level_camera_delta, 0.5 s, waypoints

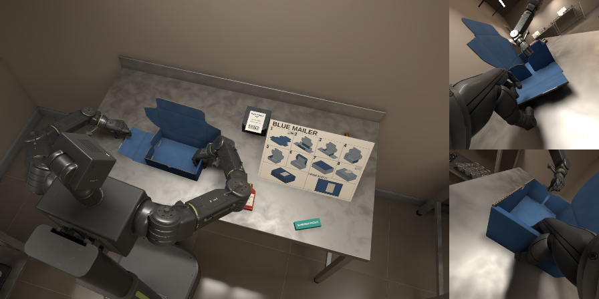R -112 1428 735, -7 98 -20, -94 0 34, 18, tips 12 24 105, 17 53 105, 4 57 105, -10 52 102, -24 54 92. L -474 1415 882, 40 90 -16, -91 41 8, 28, tips 13 -12 90, 13 -67 91, 5 -36 62, -9 -34 56, -18 -33 50. Base. Camera 1444, 0 87 50, 100 0 0

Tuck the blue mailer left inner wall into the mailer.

R500517494494501502485t501506499i500500500m500501500r500501500l501500500 L514519496502500504498t500499500i500502501m500500500r500500500l500500500 B500500500
